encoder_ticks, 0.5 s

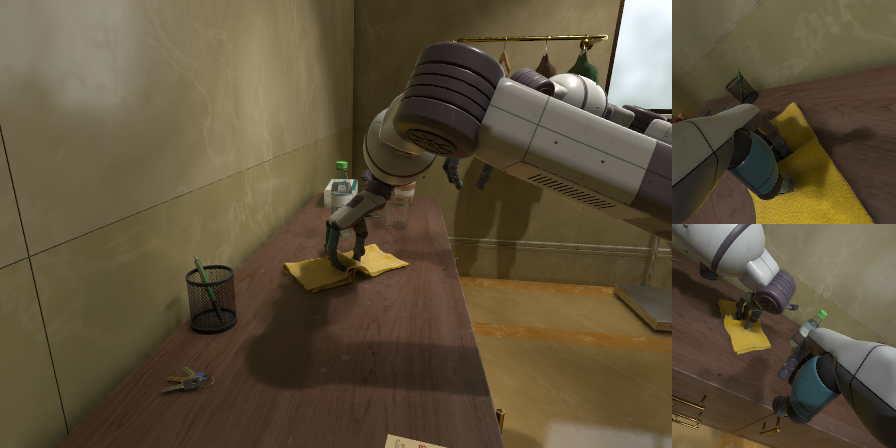R joints 140 28 -79 110 -98 75 -134, 675 107 194, 0 0 -100, 77 64 0, 30, tips 21 33 153, 30 83 155, 6 83 154. L joints -18 133 44 99 83 -94 131, 765 426 24, 0 1 -100, -2 -100 -1, 28, tips 21 -31 154, 30 -79 155, 6 -79 154. Torso joints 278. Camera 22 978 387, 79 -55 -28, -57 -82 0
3640,2371,1144,3295,928,2900,518,30,21,33,153,30,83,155,6,83,154,1842,3563,2548,3174,2993,978,3544,28,21,-31,154,30,-79,155,6,-79,154,278

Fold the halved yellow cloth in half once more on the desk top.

3640,2370,1143,3293,928,2900,517,30,21,33,153,30,84,154,5,83,154,1836,3563,2547,3172,2993,983,3544,9,21,-40,153,30,-69,154,6,-70,154,278
